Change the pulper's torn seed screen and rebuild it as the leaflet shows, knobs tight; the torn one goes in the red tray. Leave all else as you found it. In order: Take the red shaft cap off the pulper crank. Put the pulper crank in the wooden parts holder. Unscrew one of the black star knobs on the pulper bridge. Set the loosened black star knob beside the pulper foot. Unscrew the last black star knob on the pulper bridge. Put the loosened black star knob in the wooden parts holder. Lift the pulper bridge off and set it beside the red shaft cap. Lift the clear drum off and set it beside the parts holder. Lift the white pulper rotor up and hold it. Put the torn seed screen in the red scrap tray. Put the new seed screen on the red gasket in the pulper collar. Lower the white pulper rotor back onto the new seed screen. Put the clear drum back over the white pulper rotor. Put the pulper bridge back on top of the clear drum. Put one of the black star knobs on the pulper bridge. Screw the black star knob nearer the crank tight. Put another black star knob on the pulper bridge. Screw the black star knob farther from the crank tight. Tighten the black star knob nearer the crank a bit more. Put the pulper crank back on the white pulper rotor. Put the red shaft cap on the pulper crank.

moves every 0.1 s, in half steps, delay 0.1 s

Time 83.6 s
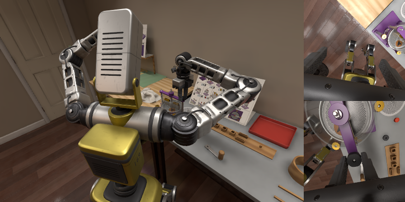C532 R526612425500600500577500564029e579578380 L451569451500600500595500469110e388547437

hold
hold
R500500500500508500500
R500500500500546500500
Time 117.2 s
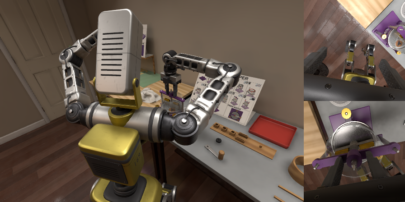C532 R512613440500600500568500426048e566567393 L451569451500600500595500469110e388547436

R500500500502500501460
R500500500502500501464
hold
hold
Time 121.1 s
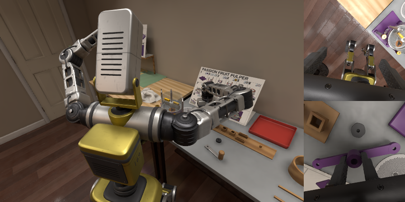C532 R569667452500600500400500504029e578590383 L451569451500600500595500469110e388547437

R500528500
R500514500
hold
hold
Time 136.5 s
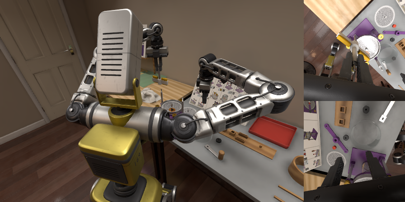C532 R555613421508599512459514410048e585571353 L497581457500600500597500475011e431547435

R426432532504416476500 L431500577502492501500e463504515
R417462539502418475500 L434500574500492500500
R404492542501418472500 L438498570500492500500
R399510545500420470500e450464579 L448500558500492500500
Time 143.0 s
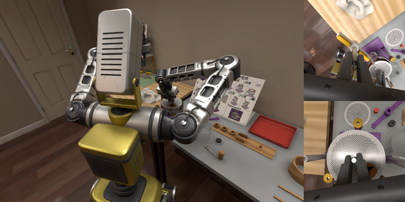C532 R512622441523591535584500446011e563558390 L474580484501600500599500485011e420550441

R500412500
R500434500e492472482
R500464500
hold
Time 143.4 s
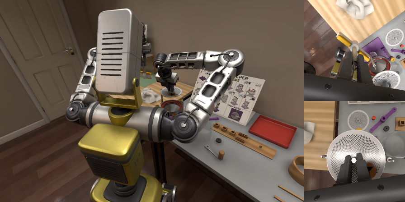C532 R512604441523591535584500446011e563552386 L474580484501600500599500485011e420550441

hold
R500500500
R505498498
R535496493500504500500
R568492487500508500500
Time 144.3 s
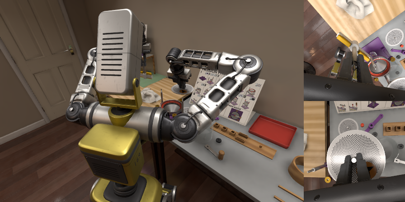C532 R531600437524591533580501440011e573556373 L474580483501600500599499485011e420550441

R609484478498514499500e536528435
R609486478500514500500e529532441
R611486479500514500500e525534445
R609484478498514499500e520532452
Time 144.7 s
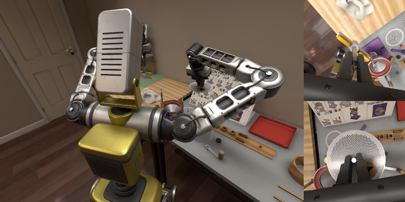C532 R555597433527591530574500432011e581562359 L474580483501600500599499485011e420550441

R609484478498514499500e513524458
R608484480500514500500e511522463
R610484481500514500500e509520469
R611484479500514500500e506516476
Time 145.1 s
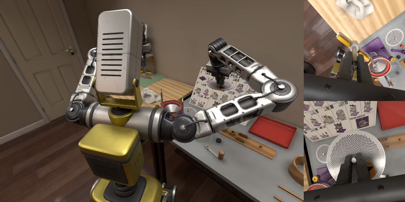C532 R579594428529592526566500425011e585568349 L474580483501600500599500485011e420550441

R609484478498514499500e503512482
R609486478499514497500e503508488
R608494480501514498500e502506490
R608506480501514498500
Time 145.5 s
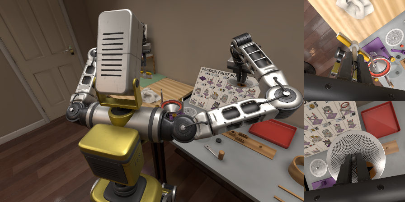C532 R602591423532592522558500419011e586571346 L474580483501600500599500485011e420550441

R603528482501516498500
R596550484501516498500
R580572486501516498500
R564586488501516498500
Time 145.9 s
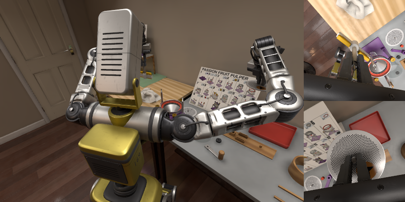C532 R625597419534592519549500413011e587574345 L474580484501600500599500485011e420550441

R551596491502514496500
R544600492501514498500
R542602494501514498500
R540604493501512498500
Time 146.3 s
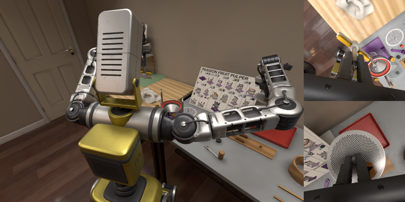C532 R636614417537592516540500408011e588580343 L474580484501600500599499485011e420550441

R540604493501512498500
R540602493501512498500e500510520
R539600495501512498500
R536592496503512497500
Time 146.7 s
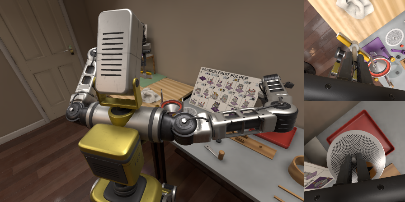C532 R646640414539591511530499405011e588584346 L474580483501600500599500485011e420550441

R530578495503510497500
R523558497503508499500
R511532500
hold
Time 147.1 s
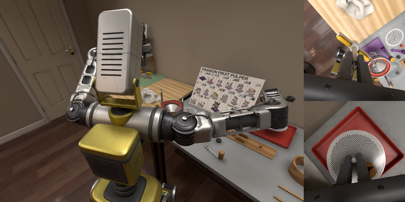C532 R653656413541591509523500403011e588588352 L474580483500600500599500485011e420550441

hold
hold
R500524500
R497550501
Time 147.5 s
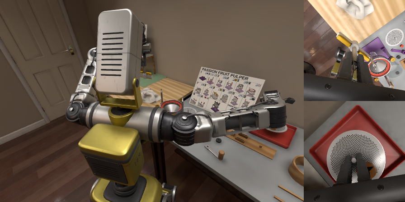C532 R653658413541591509522500402011e588589353 L474580483501600500599500485011e420550441

R497556501
R499546502
R500534500
R500524500
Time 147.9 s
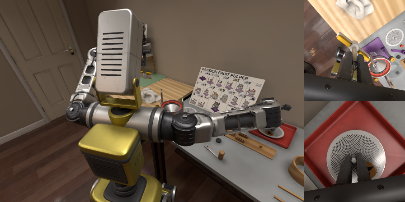C532 R653669413541591509522500402011e588593356 L474580484500600500599500485011e420550441

R498514499
hold
hold
R501502498498502499537
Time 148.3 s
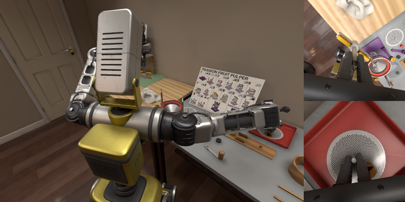C532 R653672413541591510522500402011e587594357 L473580483501600500599499485011e420550441

R501500498
R500500500500500500500
hold
hold
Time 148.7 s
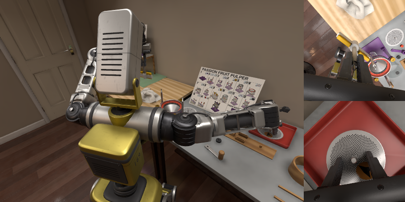C532 R653672413541591509522500402048e587594358 L474580484501600500599500485011e420550441

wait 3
R501468498
R501434498
R500410500499498502500
R497402501498498506500
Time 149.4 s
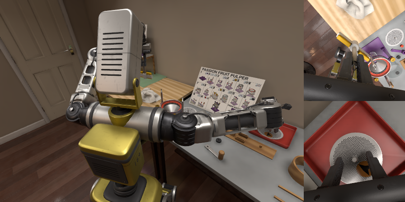C532 R653665413541591509522500402048e588591355 L474580484500600500599500485011e420550441

R488400504497496507500
R472406506494494508500
R442426510494494508500e499470482
R415450517496494509500
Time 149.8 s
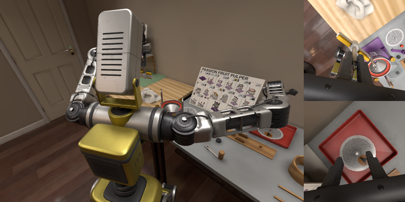C532 R650644414537593508525499403048e588585351 L474580483500600500599500485011e420550441

R401474519495496511500
R394490521495496511500
R391500522496496509500
R392502524497496507500
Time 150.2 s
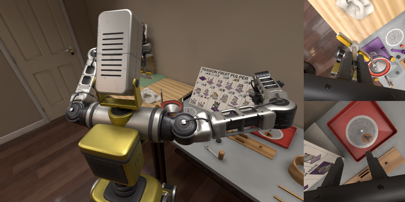C532 R633637417531595507528498404048e588582346 L473580483501600500599500485011e421550441

R395502534496494509500
R396504541496494509500
R401504550496496509500e493478547
R406502558496496509500
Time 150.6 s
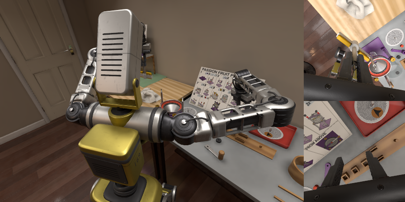C532 R608637425525597506533497405048e588581350 L474580483500600500599500485011e421550441

R413500568496494509500
R420502573496494509500
R424502579498496510500
R427502582499496508500
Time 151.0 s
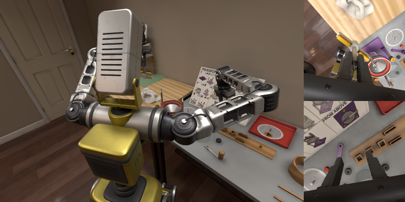C532 R589637439518598503536496407048e584577365 L474580484500600500599500485011e420550441

R429508581499494508500
R428516578498494510500
R428526574498494510500e452508578
R426538569499494508500
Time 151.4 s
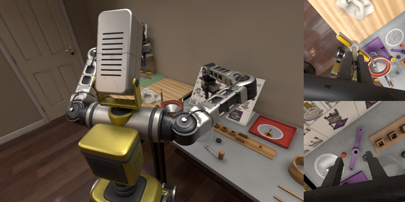C532 R573639456512599502540497408048e576577384 L474580483500600500599500485011e420550441

R428552559499494508500
R431564551499494508500
R437570543501496509500
R440570536500496506500
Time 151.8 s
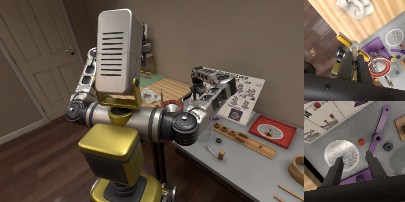C532 R557649469505600500544498410048e565583399 L474580483500600500599500485011e420550441

R452560528500496504500
R463544521500496504500
R482522512
R494508504
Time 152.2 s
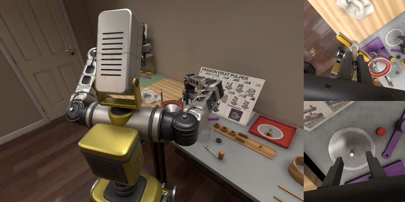C532 R547662475501600500546499411048e557591406 L473580484500600500599500485011e420550441

R500500500
hold
R500502500
R497524501
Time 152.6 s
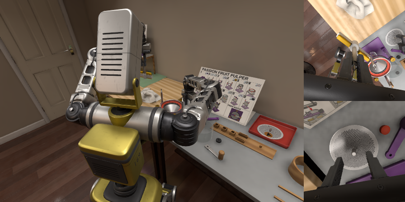C532 R546663476500600500546500411048e556592407 L474580483501600500599500485011e420550441

R496544500
R498550499
R500540500
R500524500
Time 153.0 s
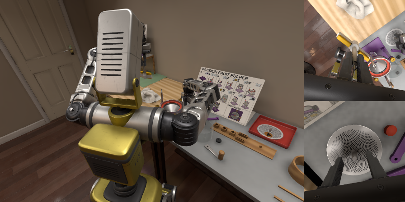C532 R545671476500600500546500411048e555596407 L474580484501600500599500485011e420550441

hold
hold
hold
R500498500500500500460
R500498500500500500460
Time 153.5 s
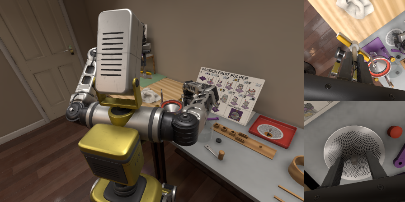C532 R545674476500600500546500411048e554598408 L474580483501600500599500485011e420550441

R500500500502500501460
R500500500502500501482
hold
hold
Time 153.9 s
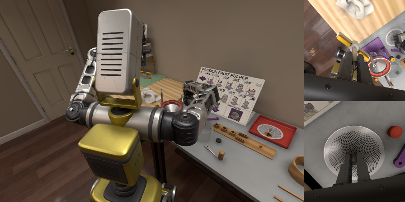C532 R545674476500600501547500411011e554597407 L474580483501600500599500485011e420550441

hold
hold
R500480500
R500458500
R502430501500494500500
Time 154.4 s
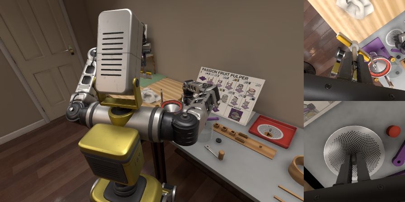C532 R545671476500600501547500411011e555597407 L474580484500600500599500485011e420550441

R500412500497486501500
R500400500499480502500
R500396500500474500500
R501394498500472500500e500442494
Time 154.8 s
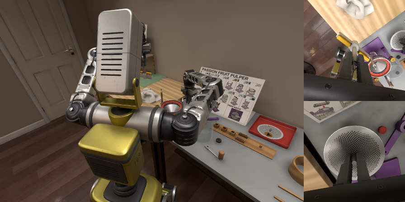C532 R545652476500600500556501417011e557588406 L473580484501600500599500485011e420550441

R498394499500472500500
R500396500500472500500
R498396499498470499500
R492396492498468499500
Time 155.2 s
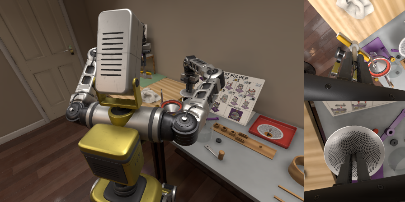C532 R545629476500600500573500431011e557577404 L474580483500600500599500485011e420550441

R485400483500468500500
R470412468500464500500
R455428451500462500500
R442450437500464500500
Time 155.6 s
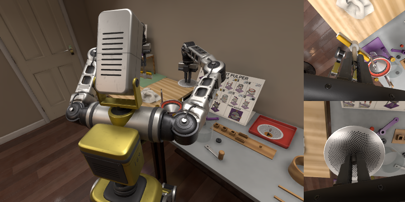C532 R542611472500600500586500449011e556567402 L474580484500600500599500485011e420550441

R435470427500466500500
R432488424500470500500e526484468
R430498423497472501500e519482471
R429502425497472501500
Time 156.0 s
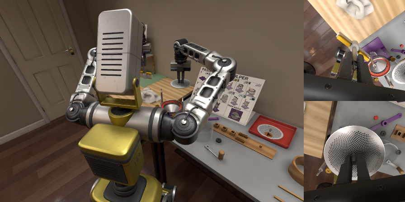C532 R527603456501600501597500476011e562562395 L474580483501600500599500485011e420550441

R434500429499474502500
R444500442499480502500
R459500457499486502500
R478502476497492501500
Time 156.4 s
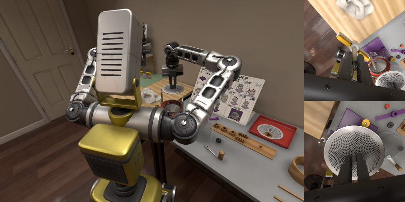C532 R514603442500600501600500493011e564559391 L474580483501600500599500485011e420550441

hold
hold
hold
R497526501
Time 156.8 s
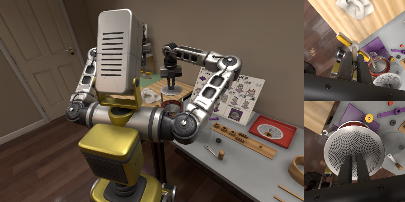C532 R512604440500600499600500496011e564559391 L474580484500600500599500485011e420550441

R497556501
R500578500
R500586500502500501500e513534505
R500582500e508528506
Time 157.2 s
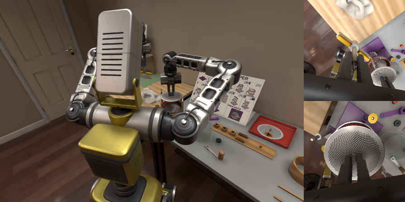C532 R512616440500600499600500495011e565564392 L474580484501600500599500485011e420550441

R500568500
R500548500
R501532498
R501524498
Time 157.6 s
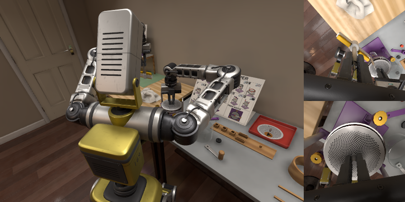C532 R512629440500600500600500496011e567570393 L474580484501600500599500485011e420550441

R500522500
R500514500
R498504499
hold
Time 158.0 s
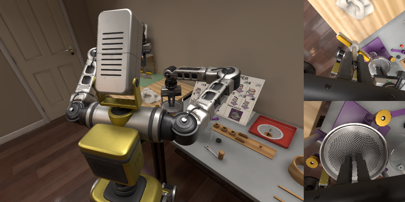C532 R512633440500600500600500495011e567572394 L474580483501600500599500485011e420550441

hold
R498502499500500500537
R498500499
hold
R500498500
hold
